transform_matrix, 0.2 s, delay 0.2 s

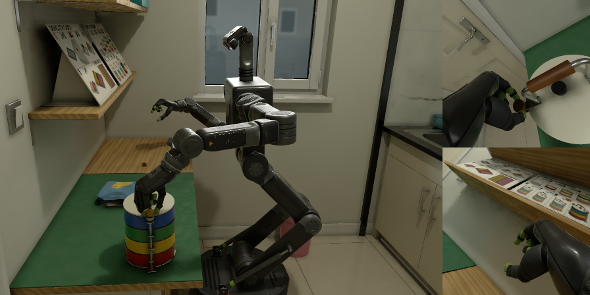R 421 -318 240, 67 47 -57, 47 33 82, 26, tips 15 18 124, 15 75 125, 7 43 74, -10 40 66, -22 39 59. L 385 671 199, 0 0 -100, -96 -27 0, 11, tips 16 -29 124, 16 -65 125, 7 -44 69, -10 -41 63, -21 -41 56. Base. Camera 305 1635 700, -11 -94 -31, -99 11 3
right matrix: -0.575 0.470 0.670 0.421 0.818 0.330 0.471 -0.318 0.000 0.819 -0.574 0.240; gripper: 0.026; thumb: 0.015 0.018 0.124; index: 0.015 0.075 0.125; middle: 0.007 0.043 0.074; ring: -0.010 0.040 0.066; little: -0.022 0.039 0.059
left matrix: 0.266 -0.964 0.004 0.385 -0.964 -0.266 -0.002 0.671 0.003 -0.004 -1.000 0.199; gripper: 0.011; thumb: 0.016 -0.029 0.124; index: 0.016 -0.065 0.125; middle: 0.007 -0.044 0.069; ring: -0.010 -0.041 0.063; little: -0.021 -0.041 0.056
base: 0.000 0.000 0.000

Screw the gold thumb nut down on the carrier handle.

right matrix: -0.575 0.470 0.669 0.421 0.818 0.330 0.471 -0.318 0.001 0.819 -0.574 0.240; thumb: 0.015 0.019 0.124; little: -0.021 0.039 0.059
left matrix: 0.265 -0.964 0.004 0.385 -0.964 -0.265 -0.002 0.671 0.003 -0.004 -1.000 0.199; gripper: 0.017; thumb: 0.013 -0.025 0.124; index: 0.018 -0.069 0.125; middle: 0.007 -0.045 0.069
